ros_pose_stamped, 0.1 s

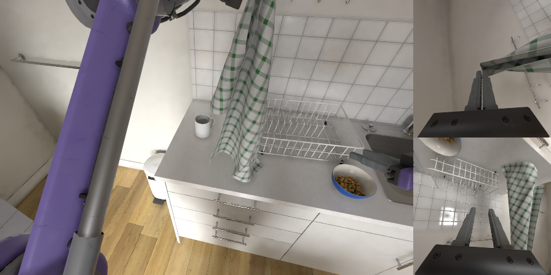R 467 -302 312, 80 37 -47, -42 91 0, 30. L 557 26 731, 74 -61 28, 44 12 -89, 2. Camera 37 18 707, 71 16 -69, 22 -98 0
right_pose: {position: {x: 0.4672, y: -0.3023, z: 0.3115}, orientation: {x: -0.187, y: 0.837, z: 0.111, w: 0.503}}
right_gripper: {position: 0.0303}
left_pose: {position: {x: 0.5574, y: 0.0258, z: 0.7309}, orientation: {x: -0.147, y: 0.581, z: -0.645, w: 0.474}}
left_gripper: {position: 0.0018}

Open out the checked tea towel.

right_pose: {position: {x: 0.4669, y: -0.3024, z: 0.3116}, orientation: {x: -0.187, y: 0.837, z: 0.111, w: 0.503}}
left_pose: {position: {x: 0.5555, y: 0.0268, z: 0.7514}, orientation: {x: -0.154, y: 0.572, z: -0.653, w: 0.471}}
left_gripper: {position: 0.0000}
